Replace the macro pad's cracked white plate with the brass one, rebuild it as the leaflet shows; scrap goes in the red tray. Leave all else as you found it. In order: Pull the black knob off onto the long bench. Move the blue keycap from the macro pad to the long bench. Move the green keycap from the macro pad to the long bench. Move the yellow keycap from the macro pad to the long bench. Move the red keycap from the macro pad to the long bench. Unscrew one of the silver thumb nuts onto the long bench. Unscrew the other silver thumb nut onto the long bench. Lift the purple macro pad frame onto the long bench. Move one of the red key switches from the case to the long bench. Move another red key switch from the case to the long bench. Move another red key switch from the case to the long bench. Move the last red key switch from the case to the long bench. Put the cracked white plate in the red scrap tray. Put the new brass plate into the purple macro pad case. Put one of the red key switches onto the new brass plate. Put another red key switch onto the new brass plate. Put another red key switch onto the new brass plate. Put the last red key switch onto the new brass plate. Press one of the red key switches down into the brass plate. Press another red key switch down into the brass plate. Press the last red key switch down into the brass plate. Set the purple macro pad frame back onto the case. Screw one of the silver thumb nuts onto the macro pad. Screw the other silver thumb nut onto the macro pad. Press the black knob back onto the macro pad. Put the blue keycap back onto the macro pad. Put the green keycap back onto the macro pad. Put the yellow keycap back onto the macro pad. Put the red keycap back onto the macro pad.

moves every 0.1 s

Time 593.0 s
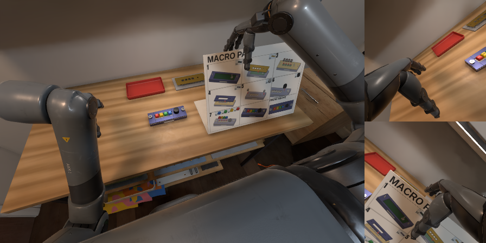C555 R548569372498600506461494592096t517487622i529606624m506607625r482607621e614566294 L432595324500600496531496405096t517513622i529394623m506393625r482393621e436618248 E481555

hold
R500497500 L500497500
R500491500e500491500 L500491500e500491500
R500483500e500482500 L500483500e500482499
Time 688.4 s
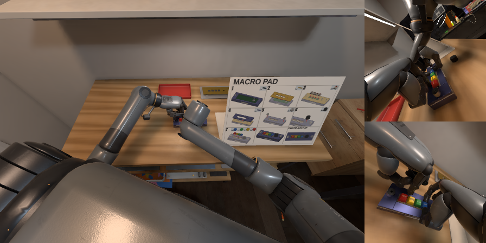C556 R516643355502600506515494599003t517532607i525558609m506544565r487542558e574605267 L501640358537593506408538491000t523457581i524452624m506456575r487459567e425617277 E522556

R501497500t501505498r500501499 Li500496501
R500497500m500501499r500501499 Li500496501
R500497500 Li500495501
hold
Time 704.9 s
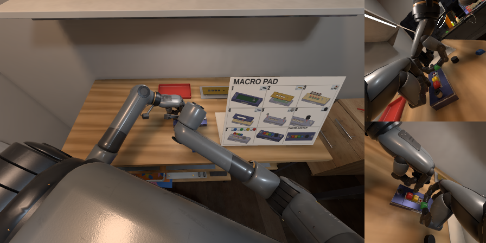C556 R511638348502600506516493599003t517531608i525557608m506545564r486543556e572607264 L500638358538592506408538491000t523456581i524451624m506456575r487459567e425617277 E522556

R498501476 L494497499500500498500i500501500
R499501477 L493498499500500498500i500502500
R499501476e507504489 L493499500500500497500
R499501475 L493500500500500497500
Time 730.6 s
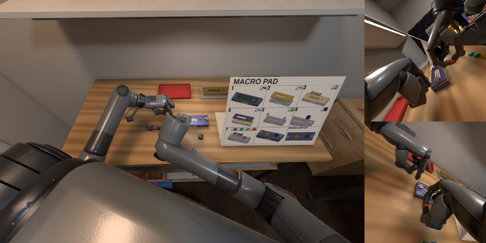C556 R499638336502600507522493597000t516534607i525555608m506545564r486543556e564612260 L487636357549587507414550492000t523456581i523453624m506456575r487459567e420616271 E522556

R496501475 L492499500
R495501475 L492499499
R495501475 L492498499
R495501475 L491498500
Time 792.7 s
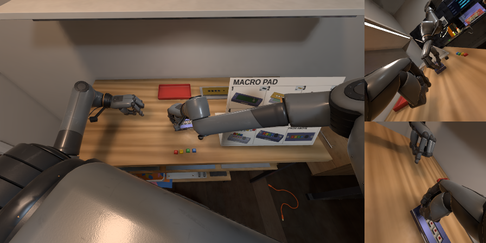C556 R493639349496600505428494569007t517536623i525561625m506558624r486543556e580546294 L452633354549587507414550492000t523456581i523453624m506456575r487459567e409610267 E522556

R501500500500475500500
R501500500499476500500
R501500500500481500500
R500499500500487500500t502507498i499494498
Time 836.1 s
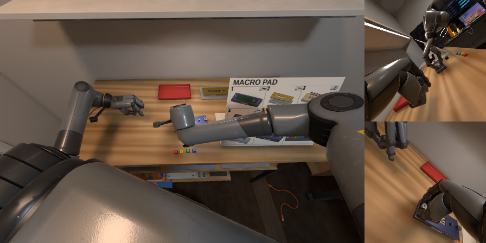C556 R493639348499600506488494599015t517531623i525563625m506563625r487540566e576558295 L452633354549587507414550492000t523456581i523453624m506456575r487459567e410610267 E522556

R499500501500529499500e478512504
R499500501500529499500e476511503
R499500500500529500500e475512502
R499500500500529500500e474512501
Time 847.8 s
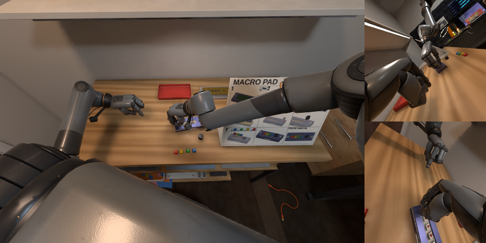C556 R493639347495600504413494549007t517535623i525559625m506557624r486543556e574536296 L452633354549587507414550492000t523456581i523453624m506456575r487459567e409610267 E522556

R501498502500479500500
R501498502500485500500
R501497502500492500500
hold
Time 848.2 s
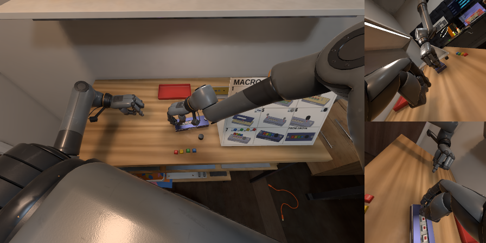C556 R493639348494600503404494527007t517535623i525559625m506557624r486543556e563528296 L452633354549587507414550492000t523456581i523453624m506456575r487459567e410610267 E522556

hold
hold
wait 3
R500500500
R500502500t499505498i500494498m500498499
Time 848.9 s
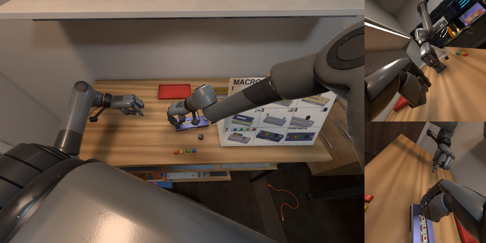C556 R493639348494600503404494528007t517535623i525559625m506557624r486543556e563528297 L452633354549587507414550492000t523456581i523453624m506456575r487459567e410610267 E522556

Rt500502500i500498500m500499500
Rt500499500i500501500m500501500
Rt500499500i500502500m500502500
Rt500498500i500502500m500502500
Rt500498500i500502500m500502500
Rm500502500
hold
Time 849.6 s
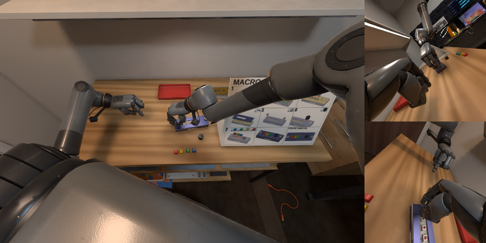C556 R493639348494600503404494528013t517532623i525563625m506561624r486543556e563528297 L452633354549587507414550492000t523456581i523453624m506456575r487459567e410610267 E522556

R500500500500501500500
R500500499500507500500m500501500r500499502
R500500499500514500500m500501500r500499504
R500501499500522500500t500499500r500499505
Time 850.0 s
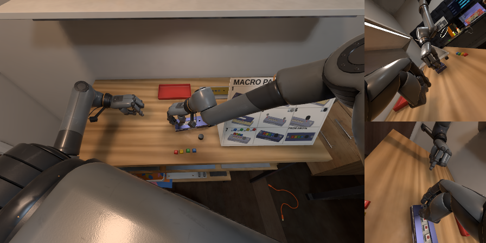C556 R493639348495600503409494541014t517532623i525563625m506562624r487542559e568531296 L452633354549587507414550492000t523456581i523453624m506456575r487459567e410610267 E522556

R500501499500529500500m500501500r500498506e541542494
R501500499500533500500r500499505e533543493
R499499500500533500500r500499504
R498499500500533500500
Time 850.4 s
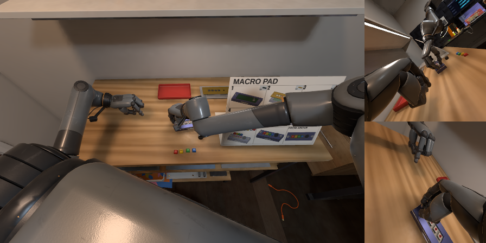C556 R493639348496600504434494574015t517531623i525563625m506563624r487540564e581547294 L452632354549587507414550492000t523456581i523453624m506456575r487459567e409610267 E522556

R498500500501533500500
R498501500501533500500r500500501e490518502
R498501499500532500500r500500501
R498500500500532499500r500500501
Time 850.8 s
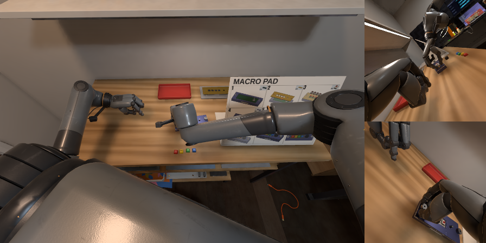C556 R494639348499600506482494598015t517531623i525563625m506563624r487540566e578556294 L452632354549587507414550492000t523456581i523453624m506456575r487459567e409610267 E522556

R499500500500533499500r500500501
R499500500500533499500e475512504
R499501500500532499500e473511504
R499501500500532499500e472512503
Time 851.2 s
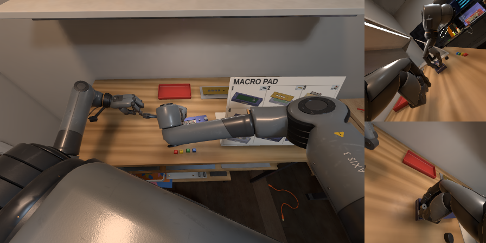C556 R494639348502600505530494595015t517531623i525563625m506563624r487540567e569561296 L452632354549587507414550492000t523456581i523453624m506456575r487459567e409610267 E522556

R498501500500533499500e471514501
R499500500500533499500e470513499
R499501500500531499500e470506500
R499500500500526499500e474498501
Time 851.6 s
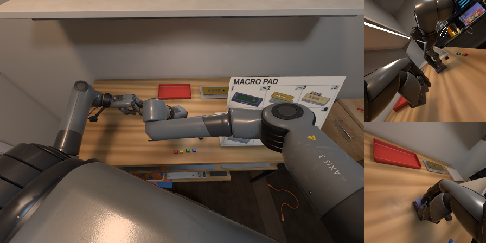C556 R495639347505600504570494571015t517531623i525563625m506563624r487540567e557566296 L452632354549587507414550492000t523456581i523453624m506456575r487459567e409610267 E522556

R499500500500518499500e481498501
R500500500500510500500e490499500
Re497500499
hold
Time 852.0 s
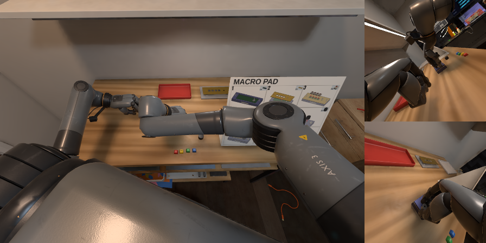C556 R495639347505600503579494561015t517531623i525563625m506563624r487540567e552566296 L452633354549587507414550492000t523456581i523453624m506456575r487459567e409610267 E522556

hold
Rt500501501i500496500m500498501
Rt500504501i499494500m500496501
Rt500504500m500495500
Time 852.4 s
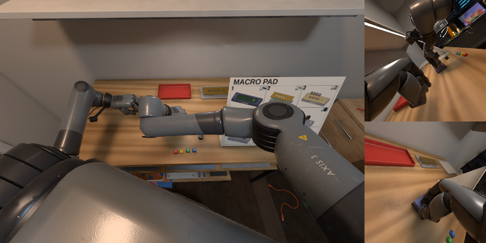C556 R495639347506600503579494561011t517533624i525560625m506560625r487540567e552566296 L452633354549587507414550492000t523456581i523453624m506456575r487459567e410610267 E522556

Rt500506500i500497500m500494500
Rt500502499i500499499m500494499
Rt500503499i500496499m500499499
Rt500507498i499494498m500498498r500500499
Rt501511497i499492498m500497498r500500497
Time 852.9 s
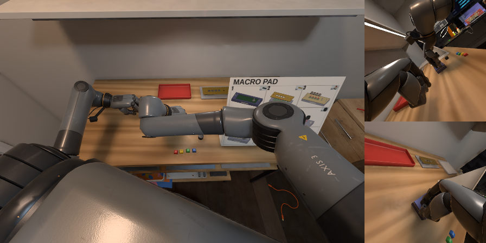C556 R495639347505600503579494561008t517534624i525559625m506557625r487540566e552566296 L452633354549587507414550492000t523456581i523453624m506456575r487459567e409610267 E522556

R500500499500499500500t501512496m500496498
R500500499500494500500i499492497r500500497
R500500499500488500500m500496498r500500497
R500500499500481500500r500500497
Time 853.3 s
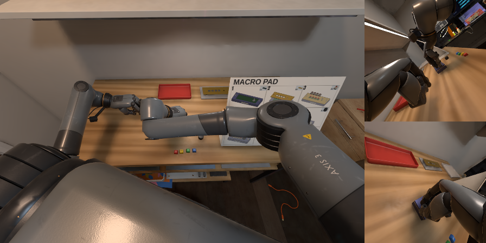C556 R495639347505600504573494568006t517535623i525559625m506557624r487540563e554565296 L452633354549587507414550492000t523456581i523453624m506456575r487459567e410610267 E522556

R500500499500476500500r500500497
R500500499500474500500
R500500499500473500500r500501497e522486501
R500500499500473501500e522485501
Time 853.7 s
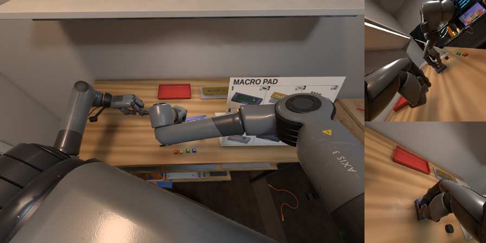C556 R494639348504600506543493590006t517535623i525559625m506557624r487540559e562561297 L452633354549587507414550492000t523456581i523453624m506456575r487459567e409610267 E522556

R501499499499474501500
R501499499499474500500r500501498
R501499499500473500500
R501499499500473500500e519488497
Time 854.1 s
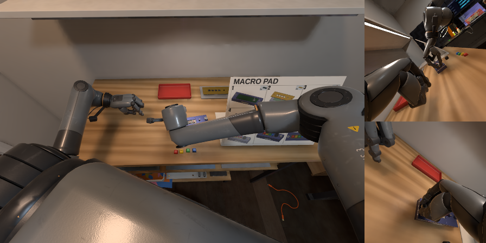C556 R494639348502600506505494600006t517535623i525559625m506557624r487542557e572556296 L452632354549587507414550492000t523456581i523453624m506456575r487459567e409610267 E522556

R501499500500473501500e517487497
R501499500500474501500e517488496
R502499500500474501500e515489496
R502499500500473500500
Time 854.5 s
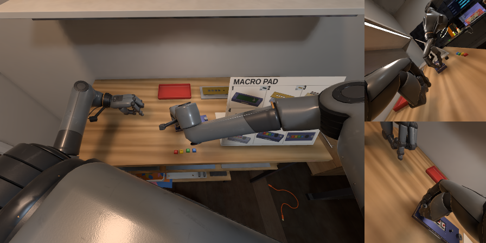C556 R494639348499600506466494594006t517535623i525559625m506557624r487542556e578551295 L452633354549587507414550492000t523456581i523453624m506456575r487459567e409610267 E522556

R501499500500473500500
R501499501500474500500
R502499501500474501500
R502499501499474500500
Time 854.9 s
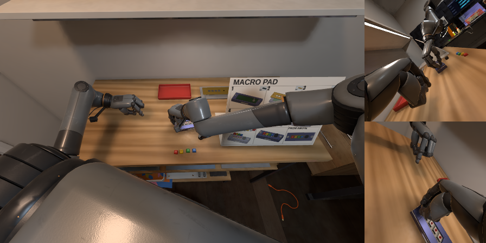C556 R493639348496600505432494573006t517535623i525559625m506557624r487542556e581546294 L452633354549587507414550492000t523456581i523453624m506456575r487459567e410610267 E522556

R501499501499473500500e481468505
R501499501500473500500e471465506
R501499502500475500500
R501498502500480500500
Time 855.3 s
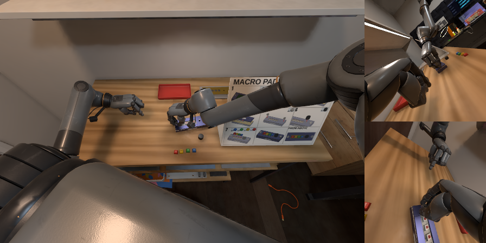C556 R493639347495600503409494540006t517535623i525559625m506557624r487542556e570532296 L452633354549587507414550492000t523456581i523453624m506456575r487459567e409610267 E522556

R501497502500485500500
R501497502500492500500
hold
hold
hold
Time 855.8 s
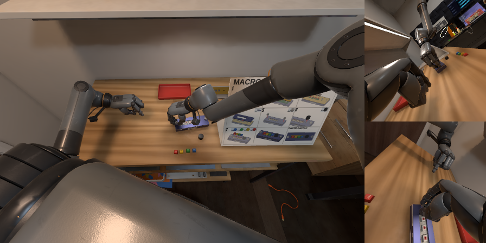C556 R493639348494600502404494527006t517535623i525559625m506557624r487542556e562527296 L452633354549587507414550492000t523456581i523453624m506456575r487459567e410610267 E522556

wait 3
R501500500
R501501500t501508498i499493498m500497499r500501500
R500501500t500503500i500498500m500499500
Rt500499500i500501500m500501500r500499500
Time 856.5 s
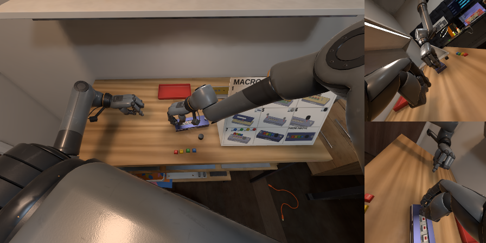C556 R493639348494600502404494528006t517535623i525559625m506557624r486542556e562528297 L452633354549587507414550492000t523456581i523453624m506456575r487459567e410610267 E522556

Rt500499500r500499500
Rt500498499i500502499m500502499
Rt500498500i500502500m500503500
Rt500497500i500503500m500503500
Rt500498500
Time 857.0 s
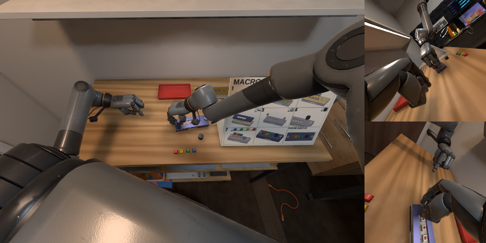C556 R493639348494600502404494528013t517532623i525562625m506560624r487542556e562528297 L452633354549587507414550492000t523456581i523453624m506456575r487459567e409610267 E522556

R500500499500501500500t500499500m500502500r500500503
R500500499500506500500r500499505
R500500499500513500500i500499499r500499505
R500501499500520500500r500499506
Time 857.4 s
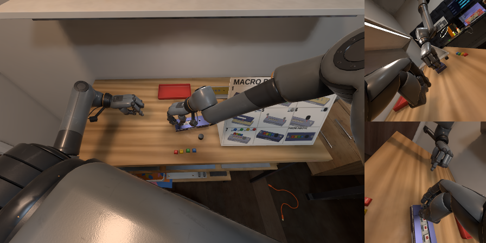C556 R493639348495600503406494533015t517531623i525564625m506562624r487541560e567530296 L452633354549587507414550492000t523456581i523453624m506456575r487459567e410610267 E522556

R500500499500526500500r500500505e540537495
R500500499500529500500r500500504e534540493
R500499500501530500500e522536494 Le500500500
R499500500501529500500r500500501
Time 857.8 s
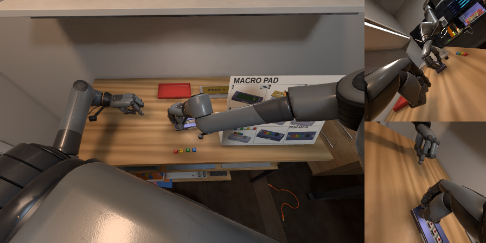C556 R493638348496600504430494571015t517531623i525563624m506562624r487540566e581545294 L452632354549587507414550492000t523456581i523453624m506456575r487459567e409610267 E522556

R499500501500529500500r500500501
R500502499500529500500
R499500499500529499500e489514503
R499500499500529499500e484510505
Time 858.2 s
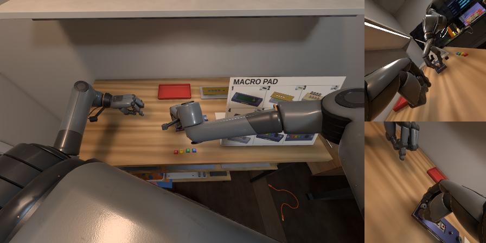C556 R494639348498600506466494594015t517531623i525563624m506562624r487540567e580554294 L452633354549587507414550492000t523456581i523453624m506456575r487459567e409610267 E522556

R498500500501529499500e482510505
R499501500500530499500e480512504
R499500500500530500500e478512504
R499500500500529500500e477512503
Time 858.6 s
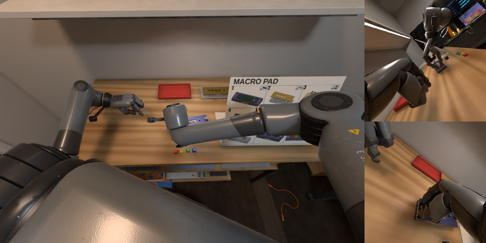C556 R494638348501600506504494600015t517531623i525563624m506562624r487540567e572559296 L452632354549587507414550492000t523456581i523453624m506456575r487459567e409610267 E522556

R499501500500529499500e476512502
R499501500500529499500e474512502
R499501500500529499500e474513501
R499500501500529499500e473513499
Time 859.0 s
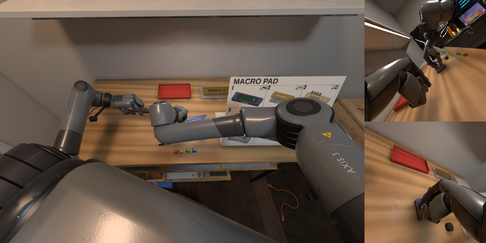C556 R495638347503600505551494586015t517531623i525563624m506562624r487540567e562564296 L452632354549587507414550492000t523456581i523453624m506456575r487459567e409610267 E522556

R499499501500528499500e473510498
R499500500500523499500e477502500
R500500499500516500500e483495502
R500499500500509500500e491494501
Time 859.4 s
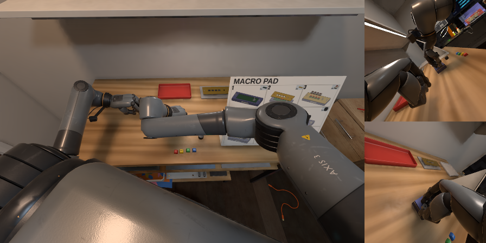C556 R495639347505600503577494564015t517531623i525563624m506562624r487540567e553566296 L452632354549587507414550492000t523456581i523453624m506456575r487459567e410610267 E522556

hold
hold
hold
Rt500502500i500498500m500498500
Rt500505500i500496500m500496500
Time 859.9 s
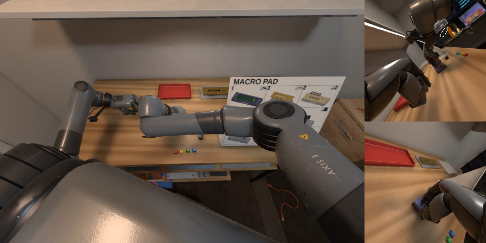C556 R495639347506600503579494561013t517532623i525562624m506561624r487540567e552565296 L452633354549587507414550492000t523456581i523453624m506456575r487459567e409610267 E522556

hold
Rt500504500i500496500m500496500
R500501499t500502500i500499500m500499500
Rt501506498i500498499m500498499r500500498
Rt501510497i500496499m500496498r500500497
Ri500495498
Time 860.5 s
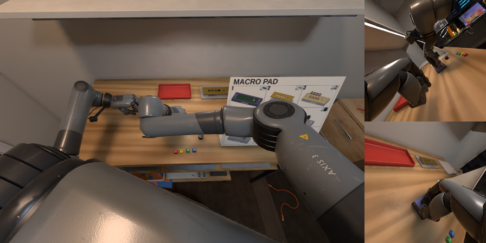C556 R495639347506600503579494561008t517535623i525560625m506559624r487541565e552565296 L452633354549587507414550492000t523456581i523453624m506456575r487459567e409610267 E522556

R500500500t500510497i499494498m500495498r500500497
Rr500500497
Rt500508498
Ri500495499r500500497
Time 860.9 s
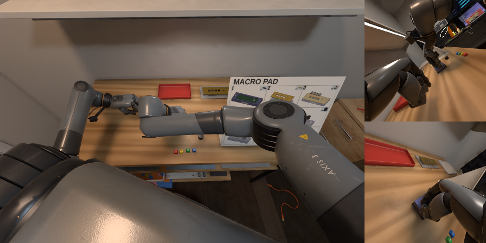C556 R494639347506600503579494561007t517536623i525560624m506559624r487541562e552565296 L452633354549587507414550492000t523456581i523453624m506456575r487459567e409610267 E522556

R500500500500499500500
R501500499500494500500r500500497
R501500499500488500500
R500500499500482500500
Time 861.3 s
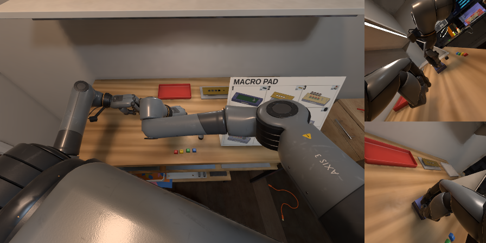C556 R495639347505600503573494568007t517536624i525560625m506558624r487541558e554565296 L452633354549587507414550492000t523456581i523453624m506456575r487459567e410610267 E522556

R501500499500476500500t501510497i500494498r500501498
R501500499500473500500e522487502
R500500499500473500500e522486501
R501500499500474501500r500502499e522487500
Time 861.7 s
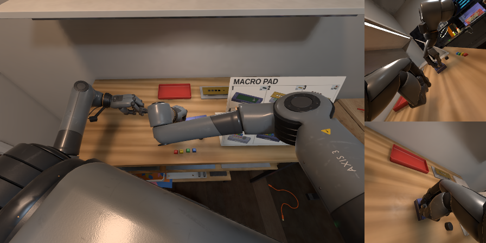C556 R494639347504600505543493590007t517536624i525560625m506558624r487541557e562560297 L452632354549587507414550492000t523456581i523453624m506456575r487459567e409610267 E522556

R501500499500473501500e522488499
R501500500500473500500e521488498
R501500500500473500500e520489497
R501500499500473500500e519490497
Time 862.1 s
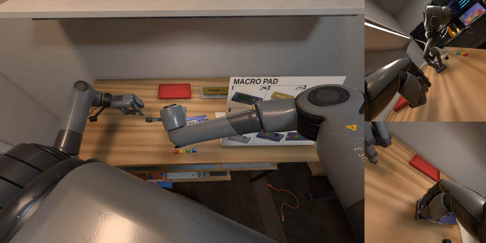C556 R494639348502600506505493600007t516536624i525560625m506558624r486543556e571555296 L452633354549587507414550492000t523456581i523453624m506456575r487459567e409610267 E522556

R501500499500473500500e518490496
R501500500499474501500e516490496
R501500500499474501500
R501500500500473501500
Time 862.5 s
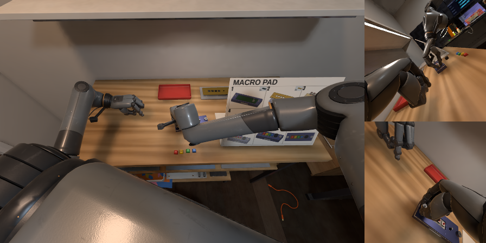C556 R494640348499600506470494595006t516536623i525560625m506558624r486543556e578551295 L452633354549587507414550492000t523456581i523453624m506456575r487459567e410610267 E522556

R501500500500473500500
R501500500500473500500
R501500500500474500500e499480501
R501500500499474500500
